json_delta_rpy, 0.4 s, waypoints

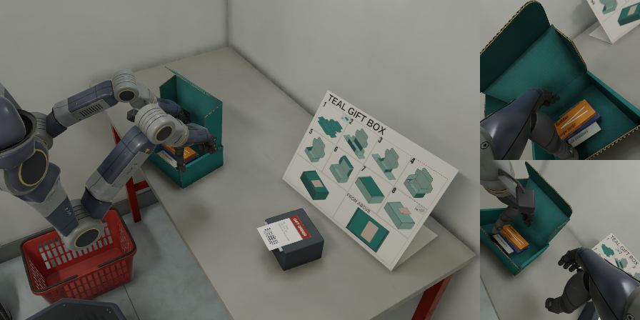R 498 -133 982, 8 2 -100, 95 30 9, 70, tips 15 4 124, 21 89 125, 4 90 125, -12 90 122, -28 90 109. L 557 77 906, 1 0 -100, -100 0 -1, 96, tips 15 12 123, 21 -104 125, 4 -106 125, -13 -107 122, -28 -103 103. Base. Camera 21 -927 1774, 47 59 -66, 78 -63 0

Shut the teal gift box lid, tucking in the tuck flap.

{"right": {"position": {"x": 2.8, "y": 6.0, "z": 10.0}, "rotation": {"roll": 0.0, "pitch": 0.0, "yaw": -0.7}, "grip": 0.74, "thumb": {"thumb_x": 0.0, "thumb_y": -0.6, "thumb_z": 0.0}, "index": {"index_x": 0.0, "index_y": -0.1, "index_z": 0.5}, "middle": {"middle_x": 0.0, "middle_y": -0.2, "middle_z": 0.0}, "ring": {"ring_x": 0.0, "ring_y": 0.4, "ring_z": 0.0}, "little": {"little_x": -0.2, "little_y": 1.1, "little_z": 0.0}}, "left": {"position": {"x": -54.3, "y": 46.3, "z": 15.9}, "rotation": {"roll": 0.1, "pitch": -1.8, "yaw": -14.3}, "thumb": {"thumb_x": 0.0, "thumb_y": 0.1, "thumb_z": 0.0}, "index": {"index_x": 0.3, "index_y": -1.3, "index_z": -0.4}, "middle": {"middle_x": 0.1, "middle_y": -0.2, "middle_z": 0.0}, "ring": {"ring_x": 0.1, "ring_y": -0.2, "ring_z": -0.1}, "little": {"little_x": -0.4, "little_y": -0.9, "little_z": -0.6}}, "base": {"forward": 0.1, "left": 0.0, "turn_left": 0.0}}
